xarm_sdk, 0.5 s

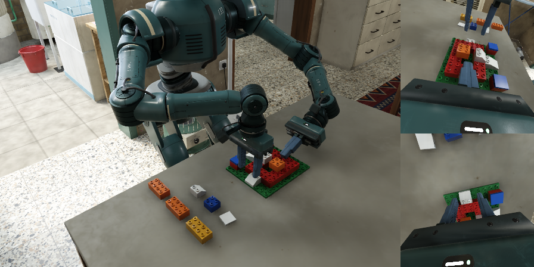R 506 -186 60, 0 -1 -100, -100 1 0, 44. L 516 -42 40, -1 -91 -41, -100 1 -1, 0. Base. Camera 952 -687 626, -66 50 -56, 63 78 -4
right.set_servo_cartesian([505.6, -185.5, 60.4, 179.7, -0.3, -90.9])
right.set_gripper_position(344)
left.set_servo_cartesian([516.0, -42.1, 39.9, -178.8, -65.8, -91.8])
left.set_gripper_position(0)
base.move(0.0, 0.0, 0.0)

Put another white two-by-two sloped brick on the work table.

right.set_servo_cartesian([514.3, -174.0, 28.9, 180.0, -0.2, -90.8])
left.set_servo_cartesian([515.5, -41.5, 31.1, -179.4, -64.9, -91.2])
